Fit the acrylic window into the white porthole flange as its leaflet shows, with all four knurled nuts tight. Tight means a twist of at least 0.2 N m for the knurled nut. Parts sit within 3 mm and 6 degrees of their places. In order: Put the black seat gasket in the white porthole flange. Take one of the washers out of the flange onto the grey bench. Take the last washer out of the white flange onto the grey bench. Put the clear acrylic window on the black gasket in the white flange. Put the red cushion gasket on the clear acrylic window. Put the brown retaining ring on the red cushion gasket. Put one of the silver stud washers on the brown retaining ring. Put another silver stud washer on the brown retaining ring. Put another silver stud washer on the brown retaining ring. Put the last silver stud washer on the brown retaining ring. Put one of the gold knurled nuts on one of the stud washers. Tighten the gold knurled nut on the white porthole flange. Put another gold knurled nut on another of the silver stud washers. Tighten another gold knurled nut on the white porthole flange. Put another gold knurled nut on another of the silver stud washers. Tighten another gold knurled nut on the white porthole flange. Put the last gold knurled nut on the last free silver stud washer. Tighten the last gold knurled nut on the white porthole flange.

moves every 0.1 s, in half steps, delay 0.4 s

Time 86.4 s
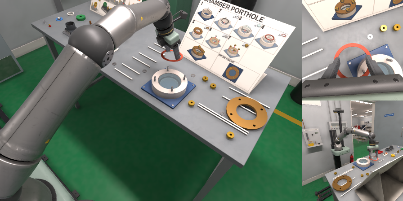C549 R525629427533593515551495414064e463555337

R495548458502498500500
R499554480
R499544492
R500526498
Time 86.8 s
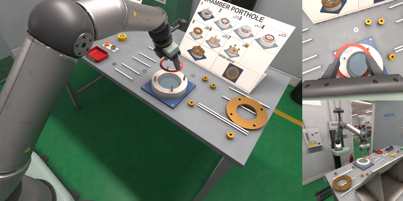C549 R522630407535591523555500416064e460540322

hold
R500500500
hold
hold
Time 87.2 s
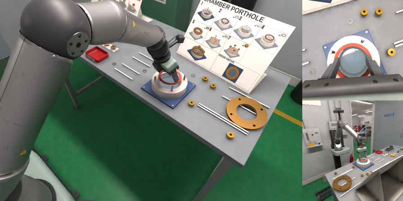C549 R522640403535591523555500417064e461542322

hold
R500508500
R500514500
R500514500
R500510500
R500508500
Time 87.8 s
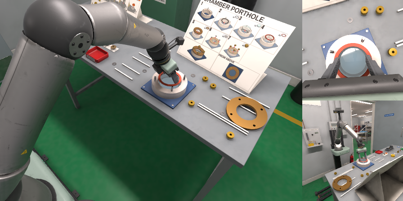C549 R522640403535591523555500417064e461542323

R500506500
hold
R500502500
hold
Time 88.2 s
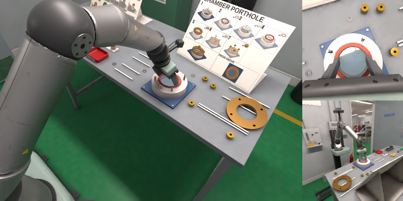C549 R522643403535591523555500417064e462543323

hold
R500500500500500500490
R500500500500500500490
R500502498500500500497
hold
R500486500
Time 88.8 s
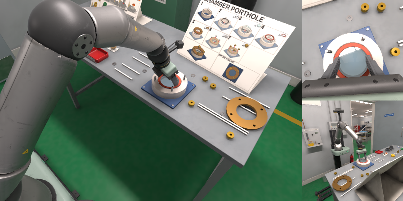C549 R522644404535591524555500417054e461543324

R502460500
R521450490500504500495
R555462475502510498500
R581482462502514498500
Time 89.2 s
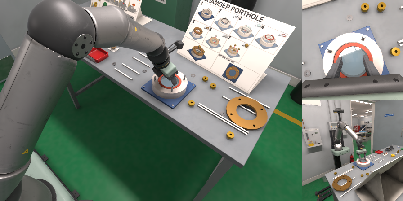C549 R522643403535591524555500417051e461542323

R592492456504516497500
R594498456503516495500
R596500453503516495500
R594500454503516495500
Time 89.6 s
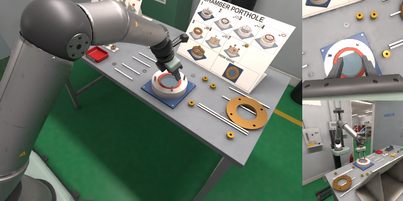C549 R529635400537590523551500414046e463541319

R596498453503516495500
R594498456503516495500
R596500453503516495500
R596500453505516493500
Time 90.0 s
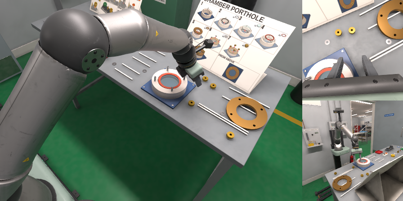C549 R550634389542589520540501408046e471546316

R594500456505516493500
R594498456505516495500
R592500456505514495500
R577506463503512495500
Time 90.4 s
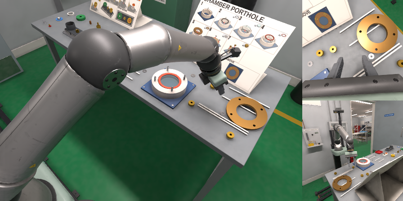C549 R574634377548586516527503404046e479553314

R549516478501508496500
R525518490
R510510496502502498500
hold
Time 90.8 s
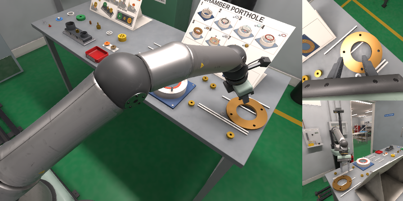C549 R591634368552584514518505402046e488564312

hold
hold
R502520498
R502540498
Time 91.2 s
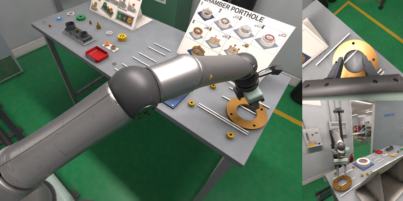C549 R596637366554583513515506401046e490567312

R502546498
R502538500
R502532502
R500526502
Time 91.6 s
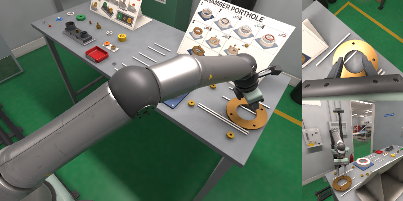C549 R596640366554583513515506401046e491568312

R500520500
R500516500
R502512502
R500510502
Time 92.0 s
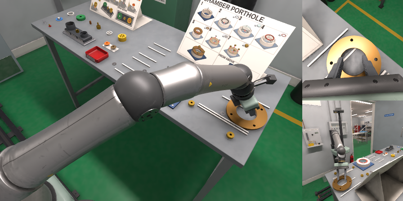C549 R597649366554583513515506401046e492571313

R500508500
R500506500
hold
R500502500
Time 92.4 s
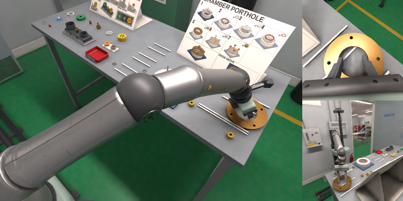C549 R597651366554583513515506401046e493573314

hold
hold
R500500498500504500526
R500500498500508500500
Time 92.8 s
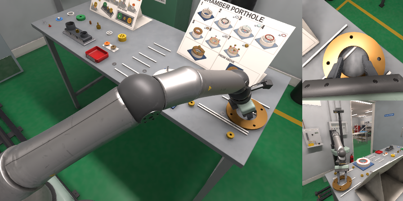C549 R597652366554583513515506401046e493573314

R500500502500508500500
R500496500500508500500
R500472500498506500500
R498444500
R489406506
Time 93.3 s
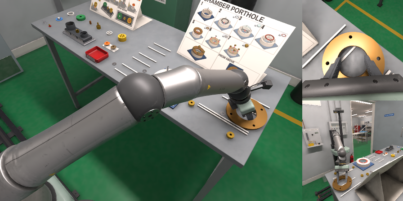C549 R597652366554583511511506401058e492573315

R471396509
R444416520500500500500
R419444528e439424512
R404470532498500500500
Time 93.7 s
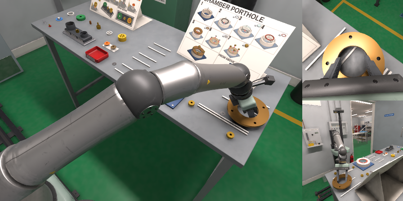C549 R596643366554584508508505400058e490569315

R398484531
R398492531498500500500
R398492531498500500500
R396492534498500502500
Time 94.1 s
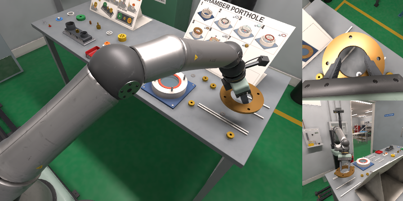C549 R580632372553584508508504400058e479554317

R398492533498500502500
R398492533
R398494531498500500500
R398494531498500502500
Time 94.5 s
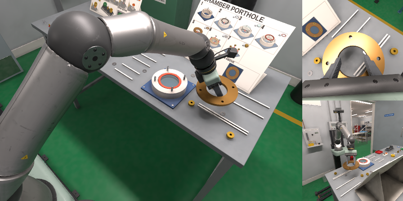C549 R558631380552585506508503400058e465544321

R400494533498500502500
R400494533498500502500
R404496530
R429504522498500500500
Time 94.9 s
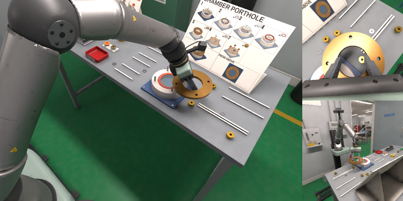C549 R536631387551586505507502400058e453538324

R457514511
R483512505
hold
hold
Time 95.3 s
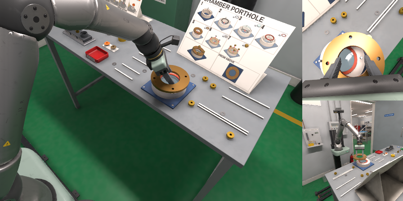C549 R516632394550587504507501400058e444535326

hold
hold
hold
hold
hold
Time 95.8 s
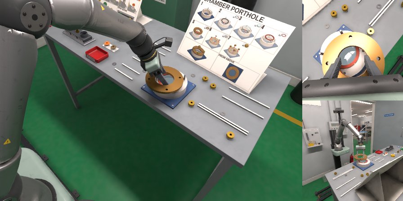C549 R514635395550587504507500400058e444536328

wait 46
R510494512
R521494527
R523496529
R518494523
R513492518500502498500
R509494515
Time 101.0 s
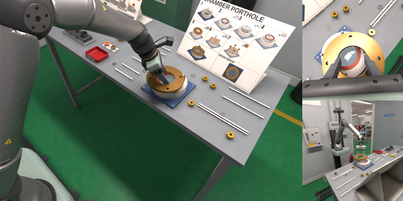C549 R518635398549587504507500400058e446538329

R506496509
R503498504
R500500502
R498500500
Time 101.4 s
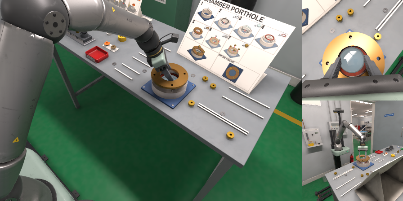C549 R521635402550587503506500400058e448541333

R498506498
R498514498
R498516498
R498510500
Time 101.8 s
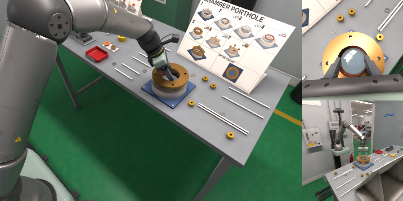C549 R521637403550587503506500400058e449542334

R498506498
R498504500
R500502498
R500498500
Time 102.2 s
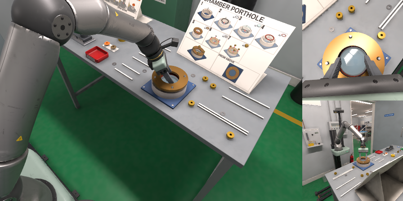C549 R521641403550587503506500400058e449544335

hold
hold
hold
hold
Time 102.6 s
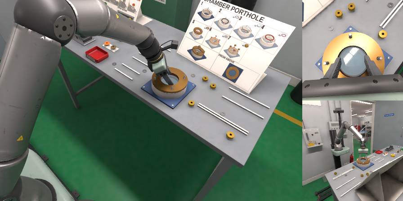C549 R521643403550586503506500400058e450544336

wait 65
R498496498500500500490
hold
R498500498
hold
R500500500
R502478498502504502500
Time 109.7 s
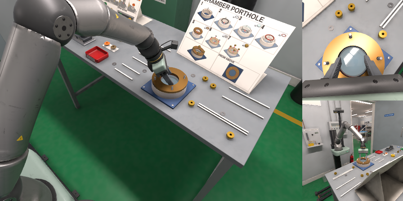C549 R521642403550586504506501400048e449544336

R505460495509512503483
R514466489523534504500
R526488485540558507500
R532500483548572510500
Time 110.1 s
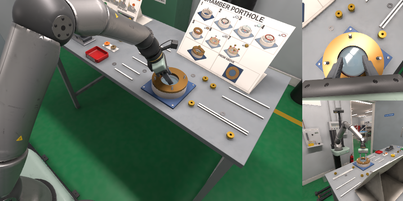C549 R521641402550587503506500400048e449543335

R531500479550578510500
R531500479550582510500
R531500481551586512500
R531500481551590514500
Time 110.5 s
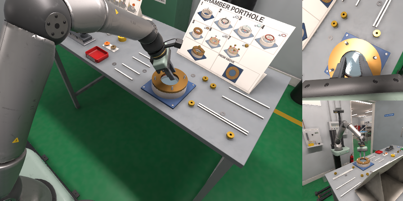C549 R525636400548587507473522406031e449541332

R531500479551594514500
R531500479551594514500
R531500481551592516500e498506511
R531500479551588516500
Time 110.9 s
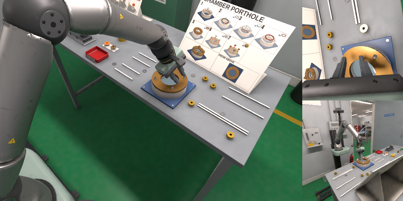C549 R532636395547588510424546455031e449541332

R531500479549582516500
R531500481547578516500
R531500481545576517500
R531500481543572517500
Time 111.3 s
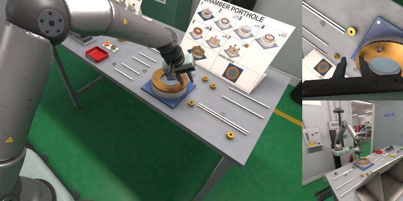C549 R539636391545588512415539535031e449542334

R531500481542570519500
R531500481542570521500
R531500479542572521500
R529500481542576523500
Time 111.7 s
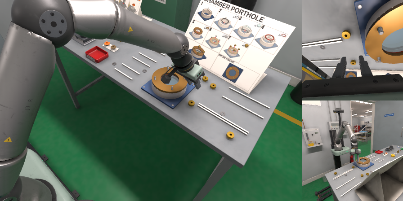C549 R546636386544588517450508586031e452543333

R529500481545582527500
R531500481545586527500
R533500478545590527500
R531500481545592529500
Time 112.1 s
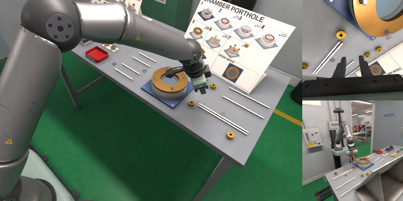C549 R552636381541588523504473596031e456545332

R531500481543592529500
R531500481543590529500
R529500481544590531500
R531500479542586531500
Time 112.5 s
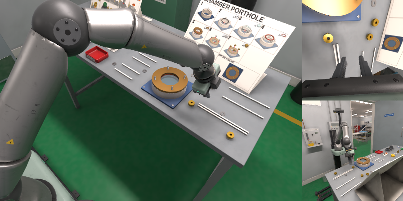C549 R559636377540588527567452557031e459548334

R531502481542580531500
R531502481540574530500
R529506479535566529500
R520520486526546520500
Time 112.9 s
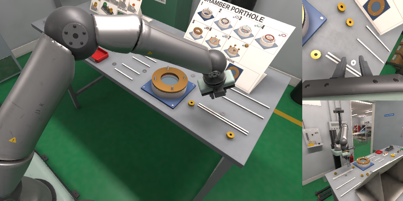C549 R567636372538588529592468476031e462553336

R511534494514524510500
R504526499505510503500
R502510498
hold
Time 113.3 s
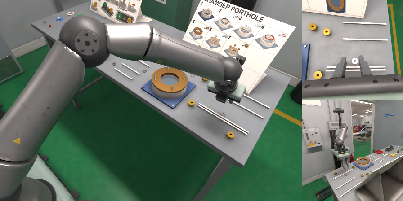C549 R572637368536587534574496433031e467556335

hold
R502520502e503512508
R504540501e510522509
R504544501e513520506
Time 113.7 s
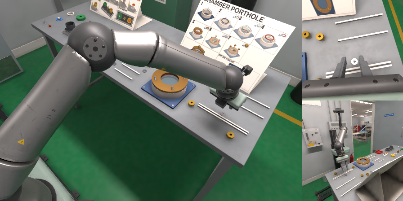C549 R573642367536587534569500427031e469558335

R504534497e511514502
R502528500
R500522500
R500516500
